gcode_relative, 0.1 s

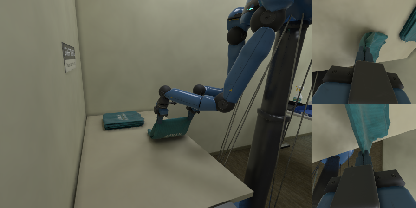R 328 -111 181, 18 -29 -94, 49 -80 34, 6. L 525 9 181, 18 -29 -94, 49 -80 34, 7. Base. Camera 362 973 571, 18 -95 -27, -98 -20 3

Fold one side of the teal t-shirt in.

T1 G91 G1 X1.7 Y-3.8 Z4.6 A-0.3 B-0.3 C0.0 S4.1
T2 G91 G1 X2.9 Y-4.1 Z4.5 A-0.3 B-0.2 C0.0 S4.2
